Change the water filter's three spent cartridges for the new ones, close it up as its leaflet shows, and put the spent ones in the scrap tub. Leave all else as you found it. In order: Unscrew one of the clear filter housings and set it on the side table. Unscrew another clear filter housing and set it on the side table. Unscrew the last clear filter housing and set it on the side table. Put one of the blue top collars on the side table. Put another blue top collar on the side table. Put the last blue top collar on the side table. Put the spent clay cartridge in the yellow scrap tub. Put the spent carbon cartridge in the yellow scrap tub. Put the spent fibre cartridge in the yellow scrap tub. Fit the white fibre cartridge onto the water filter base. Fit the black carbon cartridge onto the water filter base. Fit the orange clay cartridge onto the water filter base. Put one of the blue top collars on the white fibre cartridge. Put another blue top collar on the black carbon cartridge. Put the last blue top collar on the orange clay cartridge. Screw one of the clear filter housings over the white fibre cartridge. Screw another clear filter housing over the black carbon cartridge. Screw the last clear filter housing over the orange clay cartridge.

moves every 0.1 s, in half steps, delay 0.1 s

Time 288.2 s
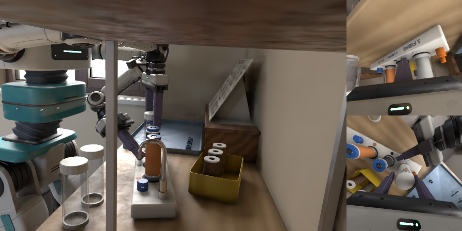C512 R485556469499600500454500589069e447484404 L478581455567560457553500585000e480497524

R500500500500466500500
R500500500500482500500
hold
hold
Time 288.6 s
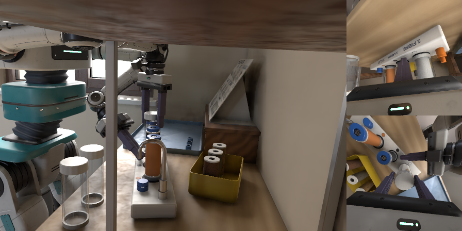C512 R485556469500600500431500573069e448485404 L478581455567560457553500585000e480497524

hold
R501500501500500500495
hold
hold
R501500499500500500495
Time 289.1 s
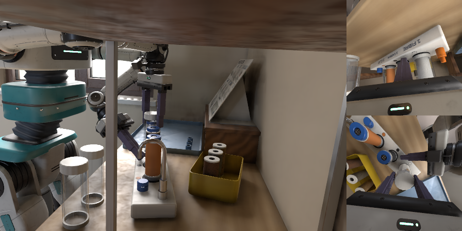C512 R485556469500600500431500573064e448485404 L478581455567560457553500585000e480497524

hold
R501500499500500500495
hold
R501500499500502500495
hold
